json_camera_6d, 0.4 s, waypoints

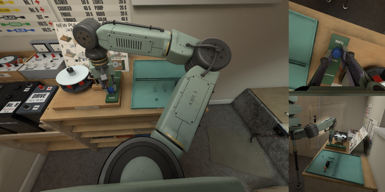R -168 -38 505, 0 62 78, -94 27 -22, 24. Base. Head -3 52. Camera 466, 0 -62 -78
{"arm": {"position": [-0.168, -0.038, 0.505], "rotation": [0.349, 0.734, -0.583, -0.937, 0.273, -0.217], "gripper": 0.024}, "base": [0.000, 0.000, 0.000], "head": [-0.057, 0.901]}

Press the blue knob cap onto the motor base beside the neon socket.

{"arm": {"position": [-0.171, -0.037, 0.508], "rotation": [0.351, 0.731, -0.585, -0.936, 0.274, -0.220], "gripper": 0.013}, "base": [0.000, 0.000, 0.000], "head": [-0.055, 0.899]}
